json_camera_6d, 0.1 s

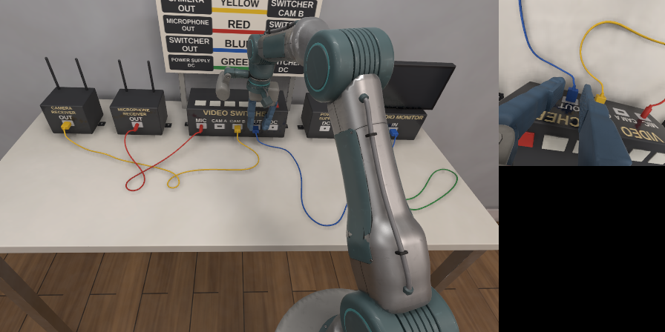R 11 -131 965, -11 72 69, -99 -5 -11, 30. Base. Camera 637, 5 -73 -68
{"arm": {"position": [0.011, -0.131, 0.965], "rotation": [0.041, 0.696, -0.717, -0.993, -0.051, -0.106], "gripper": 0.030}, "base": [0.000, 0.000, 0.000]}

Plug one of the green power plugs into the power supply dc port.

{"arm": {"position": [0.011, -0.131, 0.957], "rotation": [0.042, 0.694, -0.719, -0.993, -0.050, -0.106], "gripper": 0.030}, "base": [0.000, 0.000, 0.000]}
